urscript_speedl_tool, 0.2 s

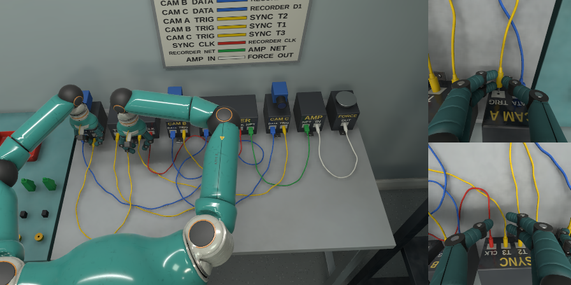R -286 1042 729, 0 100 0, -100 0 -3, 21, tips 0 -20 145, 12 19 147, -12 18 146. L -461 1081 788, 0 100 1, -100 0 -5, 6, tips 0 11 145, 12 -11 146, -12 -12 146. Base. Camera 1913, -2 81 58, 100 3 0

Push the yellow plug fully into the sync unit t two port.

speedl(in_tool([0.000, 0.000, 0.000, 0.00, 0.00, 0.00]), a=5) # right
rq_move(213) # right
set_thumb([0.000, 0.000, 0.000]) # right
set_index([0.000, 0.000, 0.000]) # right
set_middle([0.000, 0.000, 0.000]) # right
speedl(in_tool([-0.010, -0.001, 0.001, -0.03, -0.03, -0.03]), a=5) # left
rq_move(255) # left
set_thumb([0.000, 0.000, 0.000]) # left
set_index([0.000, 0.000, 0.000]) # left
set_middle([0.000, 0.000, 0.000]) # left
set_base([0.000, 0.000, 0.00])
